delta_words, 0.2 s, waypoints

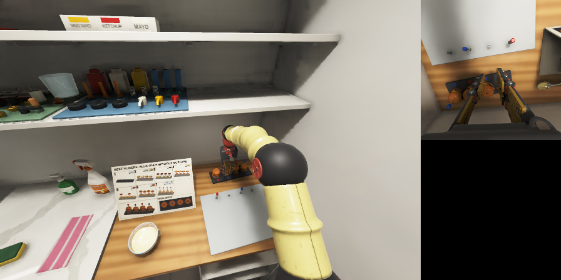R 106 658 608, 1 100 -1, -99 1 -11, 30. Base. Camera 807, 0 57 82, 100 0 0

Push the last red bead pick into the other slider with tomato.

R left 28 down 4 near 43 ccw 2 B500500500
